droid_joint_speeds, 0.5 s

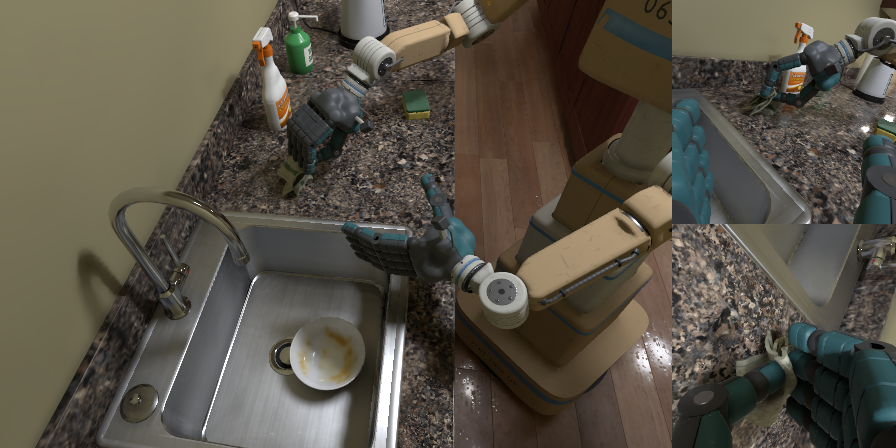R joints 6 37 96 -150 53 -166, 617 -456 952, 73 -4 -68, 67 -11 73, 0, tips 0 -12 177, 43 14 183, 14 14 183, -14 14 183, -43 14 183. L joints 48 -4 27 91 -74 -5, 594 -167 989, 0 -99 -11, -97 -2 23, 156, tips 0 97 180, 43 -93 183, 14 -93 183, -14 -93 183, -43 -93 183. Torso joints 636. Camera 974 258 1650, -32 -56 -77, -81 58 -8

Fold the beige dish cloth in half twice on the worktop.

[-0.15, 0.02, 0.15, -0.04, -0.03, 0.07, 1.00, 0.000, 0.000, 0.000, 0.000, 0.000, 0.000, 0.000, 0.000, 0.000, 0.000, 0.000, 0.000, 0.000, 0.000, 0.000, 0.00, 0.00, 0.00, 0.00, 0.00, 0.00, 0.00, 0.000, 0.000, 0.000, 0.000, 0.000, 0.000, 0.000, 0.000, 0.000, 0.000, 0.000, 0.000, 0.000, 0.000, 0.000, 0.000]
